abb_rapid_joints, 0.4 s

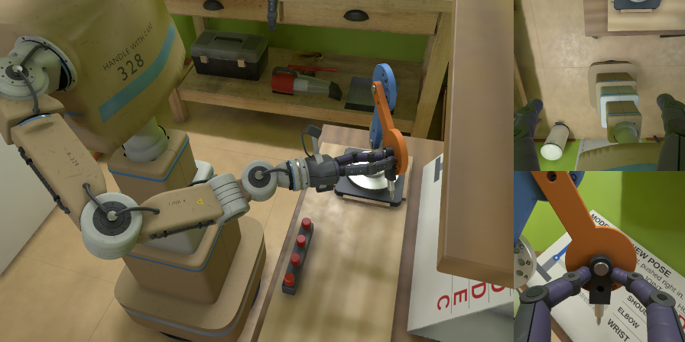R joints 59 34 -81 85 22 -17 120, 650 -142 212, 90 44 1, 36 -76 54, 19, tips 0 -17 145, 0 19 146. L joints 149 -3 -129 74 -73 67 -114, 392 118 363, 0 0 -100, 0 -100 0, 126, tips 0 75 146, 0 -74 147. Torso joints 525. Base. Camera 633 -709 788, -26 62 -74, 95 29 -9
T_ROB_R: MoveAbsJ [58.5,34.3,-81.1,84.9,22.3,-17.5,120.3], vmax, fine, tool0;
T_ROB_R: g_MoveTo 19.2;
T_ROB_R: Set_thumb [0.0,-16.7,144.7];
T_ROB_R: Set_index [0.0,19.2,145.7];
T_ROB_L: MoveAbsJ [149.2,-3.4,-129.0,73.8,-72.6,66.6,-113.9], vmax, fine, tool0;
T_ROB_L: g_MoveTo 126.1;
T_ROB_L: Set_thumb [0.0,74.6,146.0];
T_ROB_L: Set_index [0.0,-74.1,146.5];
Set_torso [525.3];
Set_base [0.0,0.0,0.0];

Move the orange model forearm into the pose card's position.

T_ROB_R: MoveAbsJ [58.4,33.8,-80.6,84.0,20.7,-15.3,122.8], vmax, fine, tool0;
T_ROB_R: g_MoveTo 4.5;
T_ROB_R: Set_thumb [0.0,5.2,133.8];
T_ROB_R: Set_index [0.0,-16.8,126.6];
T_ROB_L: MoveAbsJ [149.2,-3.3,-128.9,73.9,-72.6,66.5,-113.9], vmax, fine, tool0;
Set_base [0.0,0.1,0.0];
